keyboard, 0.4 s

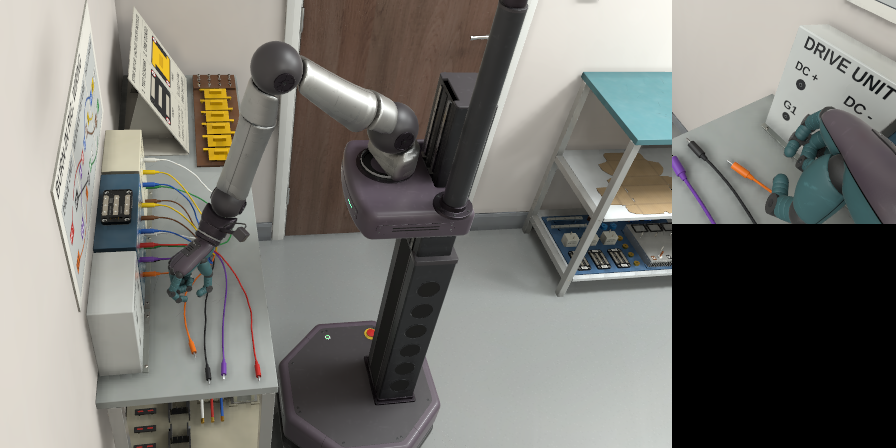R -192 1190 987, 10 94 -34, -81 -12 -57, 10, tips 18 29 106, 17 65 108, 7 43 74, -10 40 66, -21 40 59. Base. Camera 1295, 7 68 73, 99 -11 0

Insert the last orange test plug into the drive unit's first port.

> d12 f57 s32 k4 e7 l8 x1
